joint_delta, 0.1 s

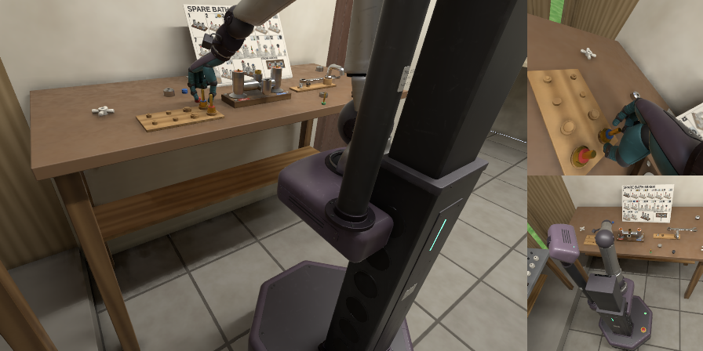R joints -15 11 3 110 17 24 -25, 501 184 882, 0 0 -100, 87 50 0, 21, tips 15 22 124, 16 72 125, 6 43 74, -10 40 66, -21 39 60. Torso joints 511. Base. Camera -298 524 1151, 69 -50 -53, -56 -83 5

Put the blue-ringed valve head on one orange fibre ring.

R504506504508507485491501t500500500i500500500m499500500r500500500l500500500 B500500500
